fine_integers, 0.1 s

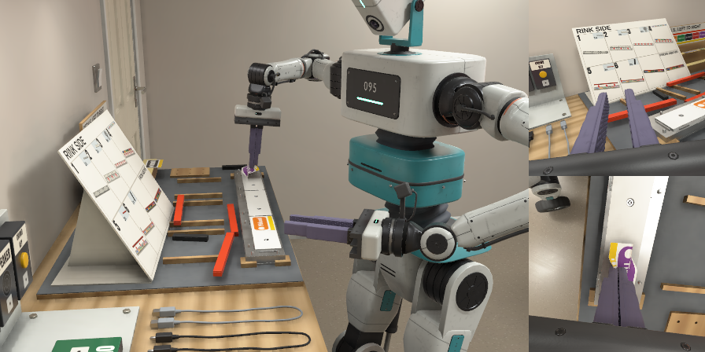R 257 -407 73, 9 -4 -99, 93 -36 10, 0. L 465 213 130, 70 -72 0, -72 -70 0, 24. Base. Camera 972 1128 531, -42 -86 -28, -90 44 -1
25693,-40665,7265,25205,17287,860,0,46504,21304,12963,17487,-7351,17527,2394,0,0,0

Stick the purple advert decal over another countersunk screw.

25448,-40561,6225,25387,17404,658,14,46526,21296,12970,17513,-7350,17501,2394,-11,1,-3
